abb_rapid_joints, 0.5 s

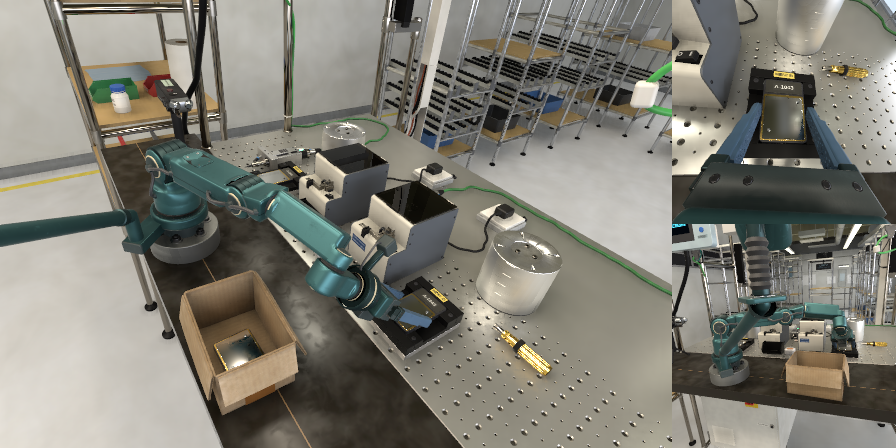R joints 28 79 19 51 66 93, 501 -108 46, 62 47 -63, 66 -74 10, 66. Camera 418 -604 578, -11 80 -60, 98 19 8
MoveAbsJ [27.7,78.6,19.4,50.7,65.5,92.7], vmax, fine, tool0;
g_MoveTo 65.9;

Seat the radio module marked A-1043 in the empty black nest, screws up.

MoveAbsJ [28.0,81.0,16.0,50.8,66.8,93.6], vmax, fine, tool0;
g_MoveTo 56.0;
